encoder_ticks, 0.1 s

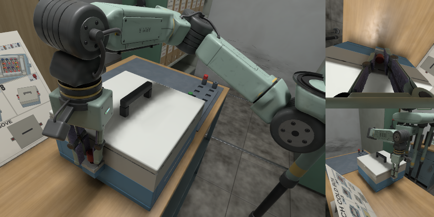R joints 14 109 -79 99 -69 97 -18, 604 306 934, 0 0 -100, 96 28 0, 21. Torso joints 580. Base. Camera 382 494 1260, 31 -75 -58, -87 -47 13
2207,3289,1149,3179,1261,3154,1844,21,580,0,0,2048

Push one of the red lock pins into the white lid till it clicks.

2209,3283,1143,3187,1254,3146,1846,13,579,0,0,2048
